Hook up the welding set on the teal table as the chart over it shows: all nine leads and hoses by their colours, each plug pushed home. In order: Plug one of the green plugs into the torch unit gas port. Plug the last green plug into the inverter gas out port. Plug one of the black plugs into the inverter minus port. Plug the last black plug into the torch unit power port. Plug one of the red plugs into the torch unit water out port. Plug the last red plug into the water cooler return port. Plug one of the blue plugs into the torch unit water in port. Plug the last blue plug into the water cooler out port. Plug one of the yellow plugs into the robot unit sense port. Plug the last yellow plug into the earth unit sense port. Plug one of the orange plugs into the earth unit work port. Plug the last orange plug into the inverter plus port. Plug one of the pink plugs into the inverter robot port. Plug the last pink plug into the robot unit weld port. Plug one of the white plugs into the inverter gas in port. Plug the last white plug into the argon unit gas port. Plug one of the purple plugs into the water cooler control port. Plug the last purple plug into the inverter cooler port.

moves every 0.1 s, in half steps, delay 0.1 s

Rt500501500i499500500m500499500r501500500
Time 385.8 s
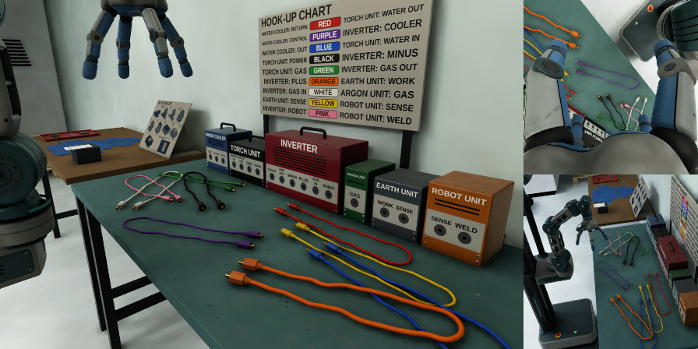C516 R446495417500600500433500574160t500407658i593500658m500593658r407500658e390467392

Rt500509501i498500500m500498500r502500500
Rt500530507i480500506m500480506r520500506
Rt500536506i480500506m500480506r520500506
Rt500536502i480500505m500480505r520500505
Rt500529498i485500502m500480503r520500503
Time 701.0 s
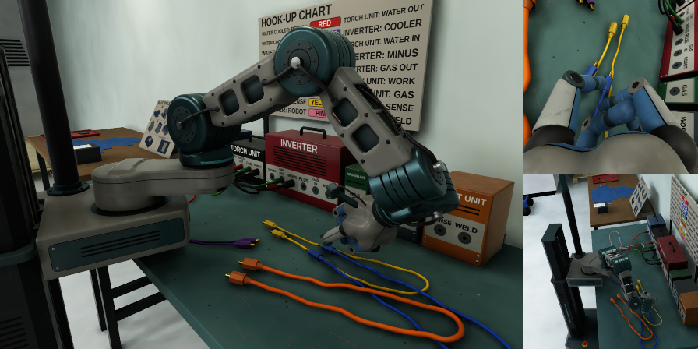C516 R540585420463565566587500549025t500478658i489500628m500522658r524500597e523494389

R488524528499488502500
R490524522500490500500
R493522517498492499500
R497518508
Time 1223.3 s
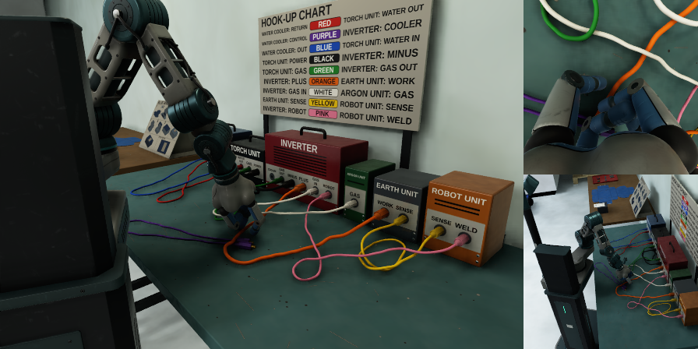C516 R490592450522593531581500441025t500478657i488500629m500522657r524500597e440470436

Rt500507501m500493499
hold
Rt500508500m500493499
Rt500511498m500492498
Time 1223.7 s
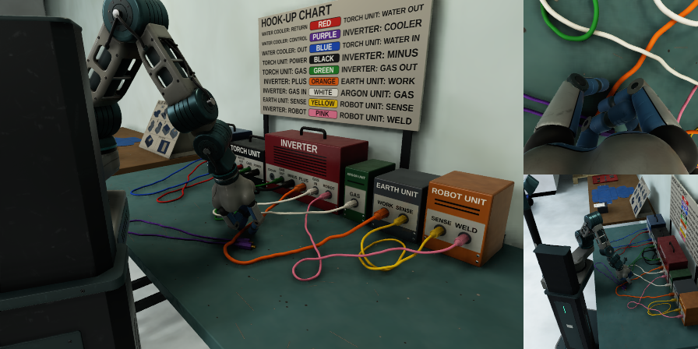C516 R490592450522593531581500441013t500484658i488500629m500516657r524500597e440470436

Rm500492497
Rm500491497
hold
Rm500490496
Rm500490495
Rm500489495
hold
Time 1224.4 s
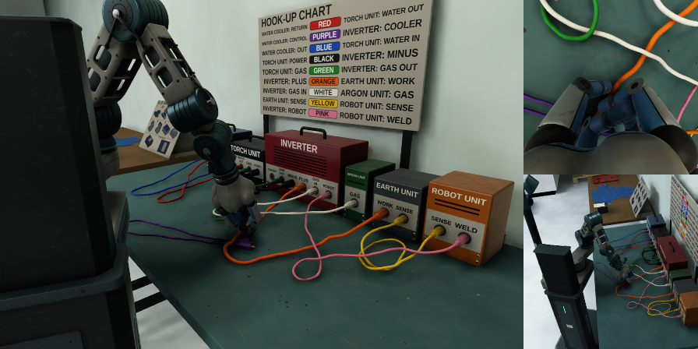C516 R490592450522593531581500441004t500489658i488500629m500512657r524500597e440470436

hold
R503484500
R507470498
R514462494500496500500
R523464489500490500500
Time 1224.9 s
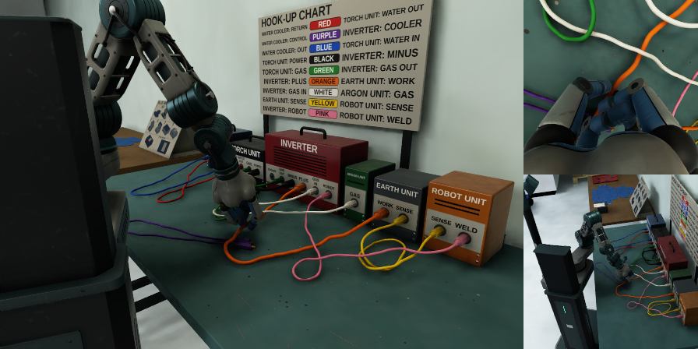C516 R491587449522593531581500442004t500489658i488500629m500512657r524500597e438467437

R533470484500486500500
R537480482500486500500
R540488479500486500500
R541496481500484500500
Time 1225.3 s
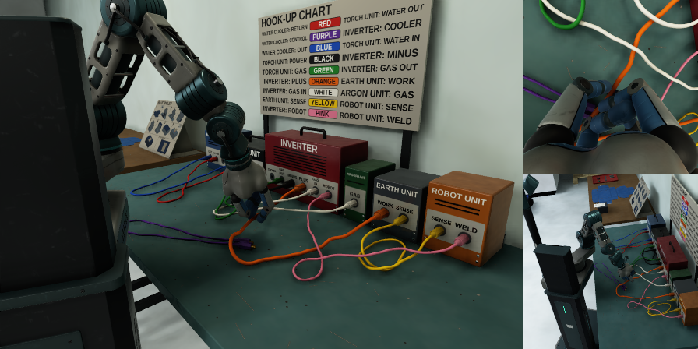C516 R498582446519593532587500450004t500489658i488500629m500512657r524500597e441468436

R543504479500484500500
R541512481500484500500
R539518481500484500500
R532524483500486500500
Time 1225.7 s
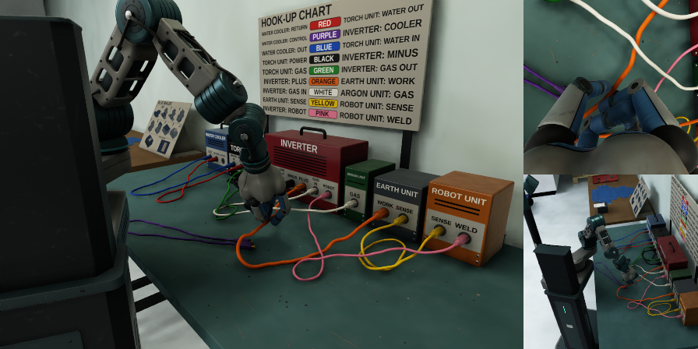C516 R505583442515593534592500460004t500489658i488500629m500512657r524500597e448471433

R525528487501488499500
R515528492501490499500
R510526495
R504520496499498499500
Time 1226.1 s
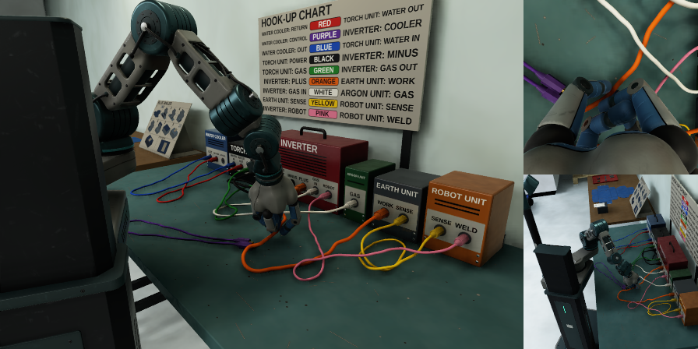C516 R510590440512593536595500468004t500489658i488500629m500512657r524500597e456477429

R500512497
R500504497
R501500499500500500500
R501500499
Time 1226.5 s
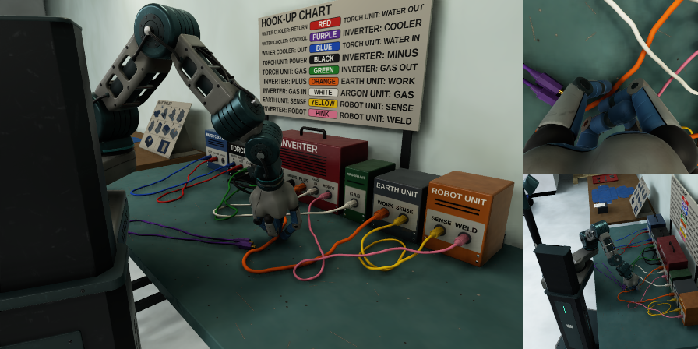C516 R510591440512593536595500468004t500489658i488500629m500512657r524500597e457478429

hold
hold
R510500495500494500500
R524500492500490500500
R531502490500488500500
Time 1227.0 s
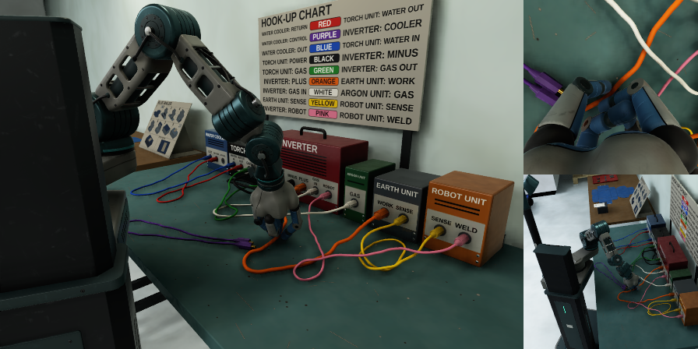C516 R512591440511593536596500471004t500489658i488500629m500512657r524500597e459479428

R531500490500486500500
R529500488500486500500
R528500487500488500500t500507496
R519502490t500506497
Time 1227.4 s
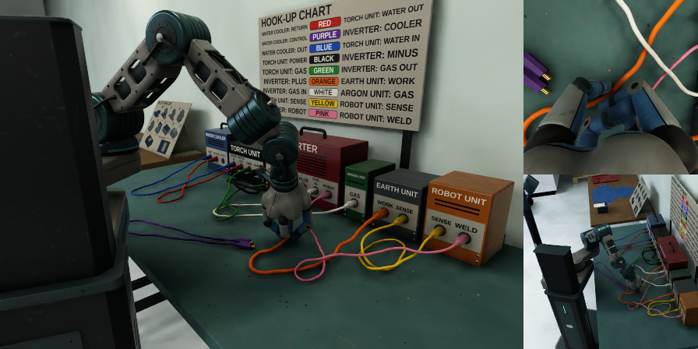C516 R518592438507593537598500480004t500489658i488500629m500512657r524500597e464482427

R507500493t500508496
R491500498500504500500t500512493
R482500500500508500500t500516490
R475500501500512500500t500517490
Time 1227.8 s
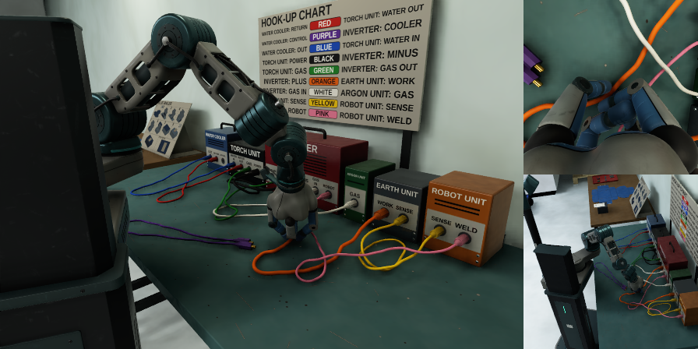C516 R518592438507593537598500481003t500489658i488500629m500511657r524500597e464482427

R473500503500512500500t500513493
R473500503500512500500t500507497
R476500503500510500500
R483500501t500511494
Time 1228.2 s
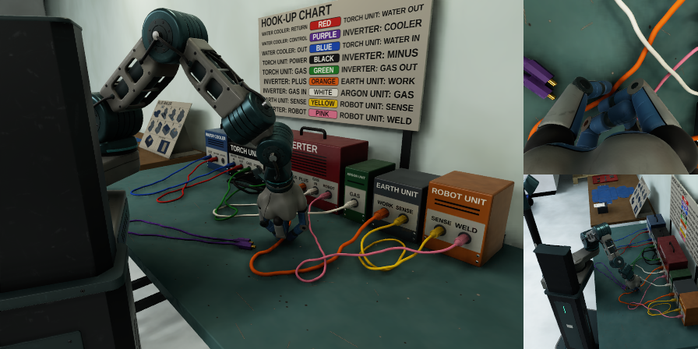C516 R513592439510592537596500473003t500489658i488500629m500512657r524500597e459479428

R493500499499504501500t500515492
Rt500518489
Rt500519488
Rt500520487
